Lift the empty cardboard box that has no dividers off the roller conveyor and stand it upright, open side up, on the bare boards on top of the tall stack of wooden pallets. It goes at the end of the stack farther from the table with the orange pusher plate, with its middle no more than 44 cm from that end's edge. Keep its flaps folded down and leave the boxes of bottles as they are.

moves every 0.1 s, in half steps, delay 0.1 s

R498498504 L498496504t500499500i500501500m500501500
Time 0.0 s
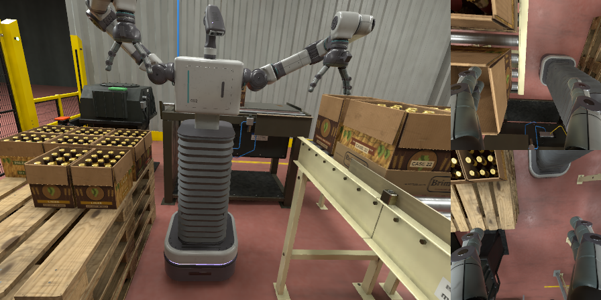C520 R412502473500600500600500505126t500425646i512574647m488574647e355448548 L606509484500600500400500495126t500575645i512426647m488426647e619467576

L503494511500500496500t500494500i500506500m500506500
L509490521500500491500t500488500i500512500m500512500
L519486540501500482500t500488500i500512500m500512500
L532484559501500473500t500490500i500511500m500511500
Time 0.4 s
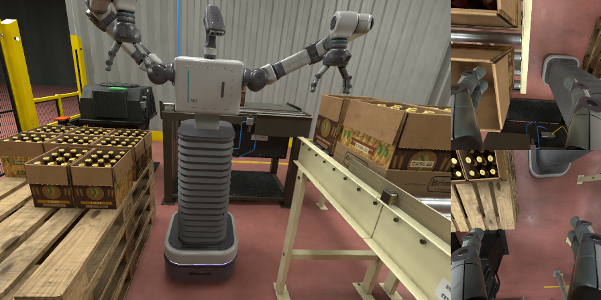C520 R412502473500600500600500505126t500425646i512574647m488574647e355448548 L607508485503600500400503495120t500569646i512432647m488432647e619467577

L538486571500500468500t500493500i500511500m500511500e477480567
L541490575502500467500t500495500i500511500m500511500e461464574
R499498502 L535492565502498471500t500495500i500511500m500511500e462468564
L526496549503498479500t500494500i500511500m500511500
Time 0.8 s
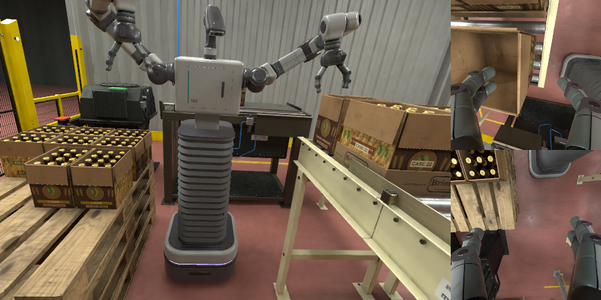C520 R412502473500600500600500505126t500425646i512574647m488574647e355448549 L617506501526596501404526495093t500558646i512448647m488448647e614463590

L513498526502500488500t500493500i500511500m500511500
L506500510t500492500i500511500m500511500
L501498503t500491500i500512500m500512500
Lt500491500i500512500m500512500
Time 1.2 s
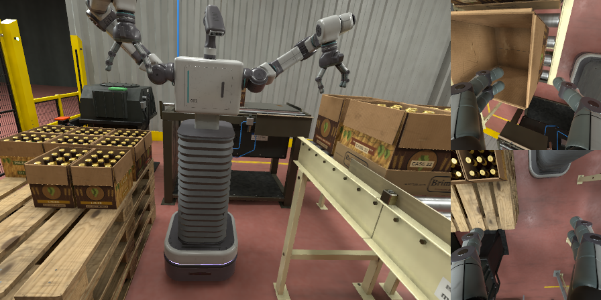C520 R412502473500600500600500505126t500425646i512574647m488574647e355448548 L619506505533594502406533495072t500550646i512460647m488460647e611461597

Lt500491500i500512500m500512500
Lt500491500i500506500m500506500
L498496504t500489500i500505500m500505500
L497494505t500488500
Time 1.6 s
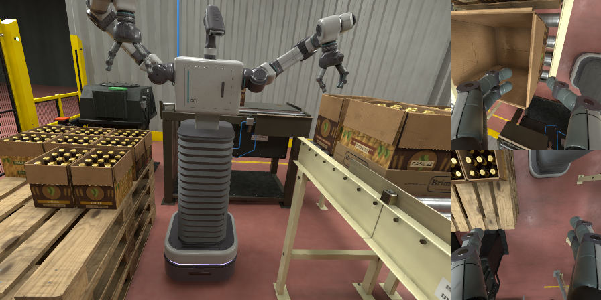C520 R412502473500600500600500505126t500425646i512574647m488574647e355448548 L619506505533594502406533495052t500540646i512471647m488471647e611461597

Lt500498499i500503499m500503499
Lt500493498i500507498m500507498
Lt500496500i500501500m500501500
Lt500494499i500503500m500503500
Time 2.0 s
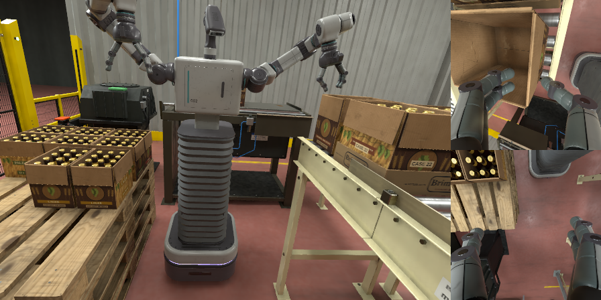C520 R412502473500600500600500505126t500425646i512574647m488574647e355448548 L619505506533594502406533495037t500530645i512477646m488477646e611461597

Lt500501501i500499501m500499501
L500506504t500496500i500504500m500504500
L503518504i500504500m500504500
L503534504t500495500i500505500m500505500
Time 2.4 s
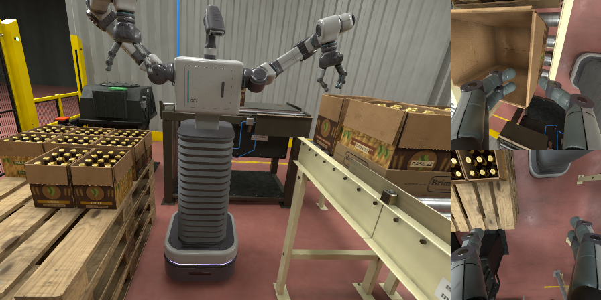C520 R412502473500600500600500505126t500425646i512574647m488574647e355448548 L619507506533594502406533495032t500527645i512478646m488478646e611461597

L503548504t500495500i500504500m500504500
L500560504t500495500i500504500m500504500
L501562503498500499500t500495500i500505500m500505500
L498562504t500495500
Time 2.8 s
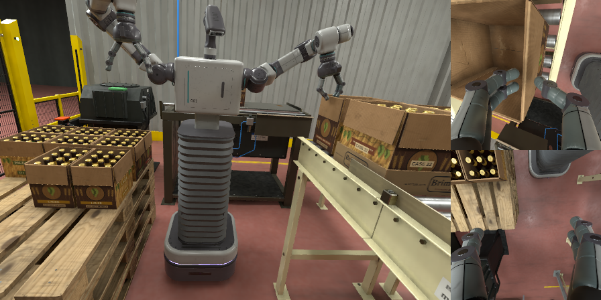C520 R412502473500600500600500505126t500425646i512574647m488574647e355448548 L620518506533594502406533495021t500521645i512483646m488483646e612464598

L498560504t500495500i500505500m500505500
L498548504t500495500i500505500m500505500
L499538502t500495500i500505500m500505500
L499520502t500495500i500505500m500505500
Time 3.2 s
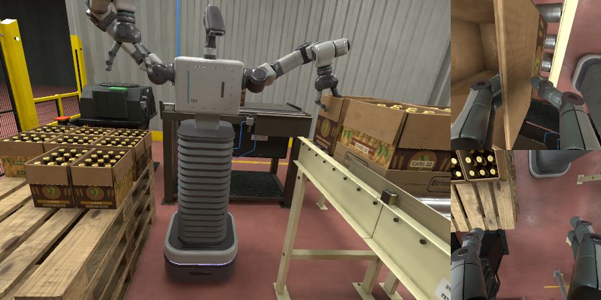C520 R412502473500600500600500505126t500425646i512574647m488574647e355448548 L620529506534594502406534494009t500515645i512488647m488488647e614466598

Lt500495500i500505500m500505500
L496498503t500495500i500499500m500499500
Lt500495498i500505498m500505498
Lt500488494i500511495m500512495
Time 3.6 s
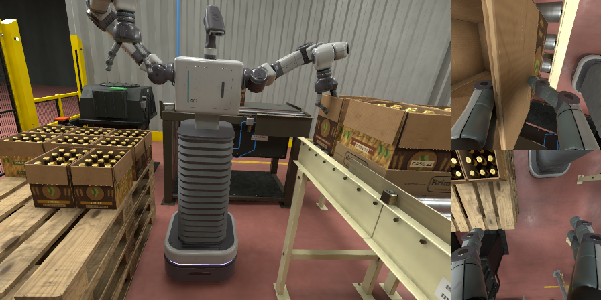C520 R412502473500600500600500505126t500425646i512574647m488574647e355448548 L620531506534594502406534494004t500511646i512489647m488489647e614467597

Lt500481489i500519491m500519491
L499486502t500481489
L499470502t500480489i500518491m500518491
L498450504
R496498503 L498436504
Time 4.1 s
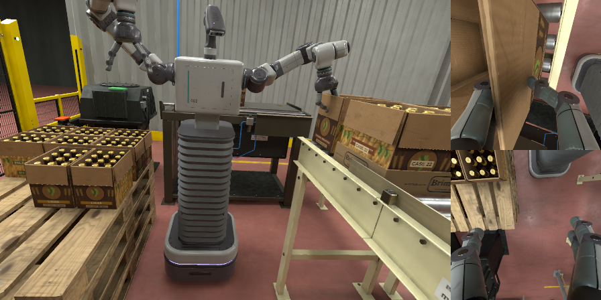C520 R412502473500600500600500505126t500425646i512574647m488574647e355448548 L620530506533594502406533495001t500509645i512491646m488491647e614466598

L498434504
L497448501
L497466501
L499484502
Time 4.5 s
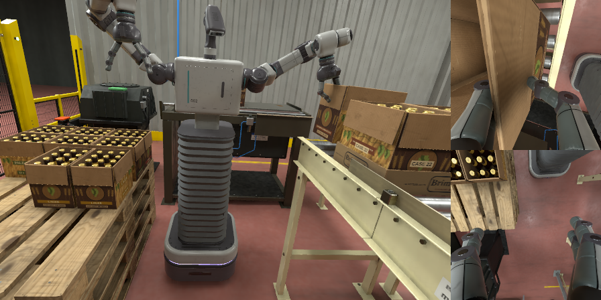C520 R412502473500600500600500505126t500425646i512574647m488574647e355448548 L620518506533594502406533494001t500509645i512491646m488491646e612465598

hold
hold
hold
hold
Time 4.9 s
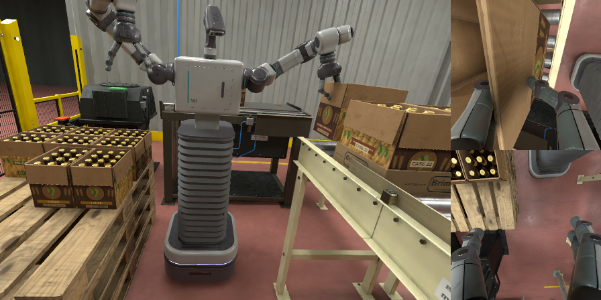C520 R412502473500600500600500505126t500425646i512574647m488574647e355448548 L620517506533594502406533495001t500509645i512491646m488491646e612464598

Rt500504500i500496500m500496500 L480496503
Rt500509500i500491500m500491500 L462496502
Rt500512500i500489500m500489500 L436494499
Rt500510500i500489500m500489500 L416494499
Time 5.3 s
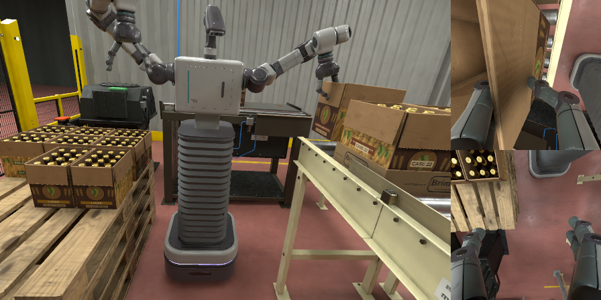C520 R412502473500600500600500505123t500429646i512569647m488569647e355448548 L617517506533594502406533494001t500509645i512491646m488491646e612464598

Rt500508500i500489500m500489500 L398496498e496476466
Rt500506500i500489500m500489500 L389498498e493468459
Rt500506500i500489500m500489500 L386496499499500497500e488462452
Rt500506500i500489500m500489500 L386496499e479454447
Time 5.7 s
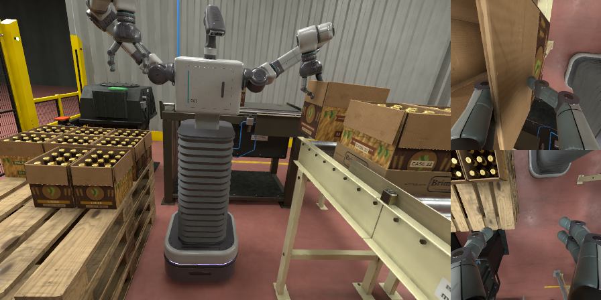C520 R412502473500600500600500505098t500441646i512556647m488556647e355448548 L597516505533594502406533495001t500509645i512491646m488491646e612460591

Rt500507500i500489500m500489500 L386496499e468444446
Rt500507500i500489500m500489500 L385496498
Rt500508500i500489500m500489500 L387496497e467454431
Rt500509500i500488500m500488500 L388498495500502500500e474468419
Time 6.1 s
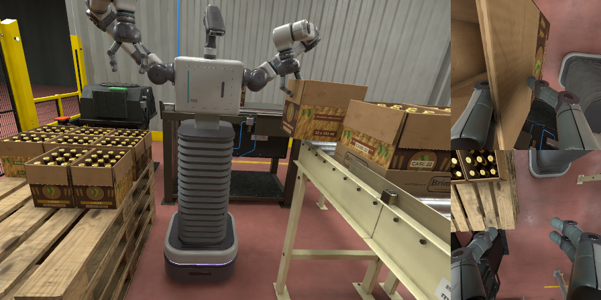C520 R412502473500600500600500505077t500448646i512543647m488543647e355448548 L574516504534594502406534495001t500509645i512491646m488491646e606449580

Rt500509500i500488500m500488500 L387502494500508500500e476478407
Rt500509499i500490499m500490499 L393502491500514500500e475484404
Rt500509499 L401504489500524500500e479492406
Rt500512500i500496500m500496500 L415506489500534500500e480500416
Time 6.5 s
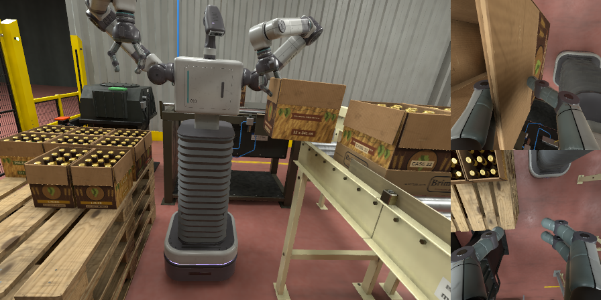C520 R412502473500600500600500505054t500459646i512530647m488530647e355448548 L551517502534594500406534500001t500509645i512491646m488491646e601444562

Rt500512500 L431506489500538500500e485502432
Rt500505499i500495499m500495499 L444506490500540500500e488508443
Rt500501500i500499500m500499500 L453504490500540500500e487504457
Rt500502500i500499500m500499500 L459506491500540500500e487502465
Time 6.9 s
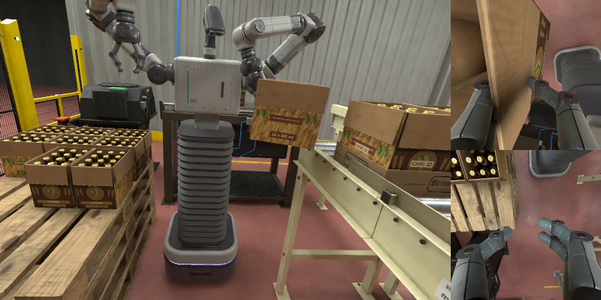C520 R412502473500600500600500505037t500471645i512526647m488526647e355448548 L535519498533594492409534524001t500509645i512491646m488491646e597445547

Ri500502500m500502500 L461506488498538499500e493508459
L463508489498538499500e493512459
R508500498501502498500i500501500m500501500 L463510489500538500500e489508466
R517502494499504497500 L464508487499540497500
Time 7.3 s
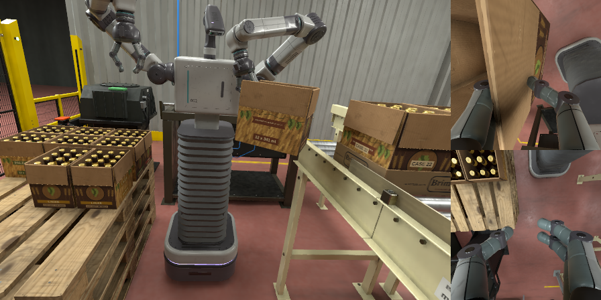C520 R412502473500600500600500505036t500472645i512525646m488525646e355448548 L527521495529594483419533548001t500509645i512491646m488491646e596447539

R526504489498504495500 L465510485498538499500
R536506485499506493500 L465510485498540499500
R547508478500508491500e518494464 L466512483498540499500
R557510472499510490500e511504451 L468512483498538499500
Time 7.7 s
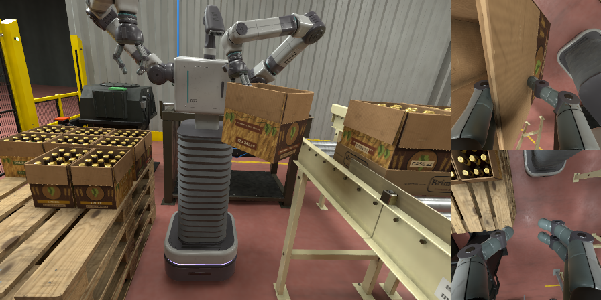C520 R417504470503600500600497502036t500473645i512526646m488526646e358447545 L519524492523594476436533569001t500509645i512491646m488491646e592447534

R562512470500512488500e509510446 L468512483500538500500
R565512470501514487500e510514444 L468512480498538499500
R563514469499512486500e516510450 L470514479497538501500t500481490i500518491m500518491
R565514470499512486500e517512448 L472516480497540501500
